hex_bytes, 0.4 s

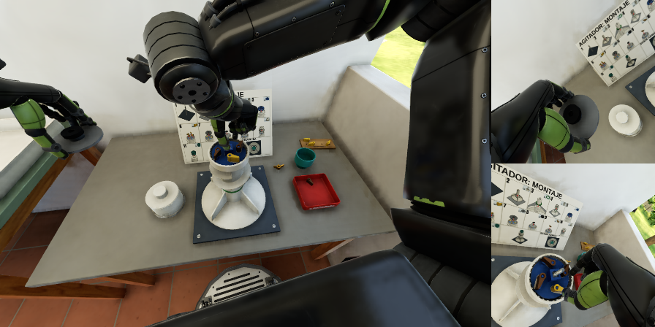R -34 260 292, 0 100 0, 43 0 90, 13, tips 15 27 124, 15 67 125, 7 43 71, -10 41 65, -21 39 59. L -352 222 259, 1 100 0, 8 0 -100, 80, tips 15 -2 125, 21 -99 126, 4 -96 125, -12 -94 121, -28 -95 107. Camera 583, 0 76 64, 100 0 0

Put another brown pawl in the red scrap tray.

A029BC8027F97FE844DE48008008008008008007F880A8278007F18038008008007FE7FC80280080080051E80E8017FA7F08018018117F6800800800800800800800
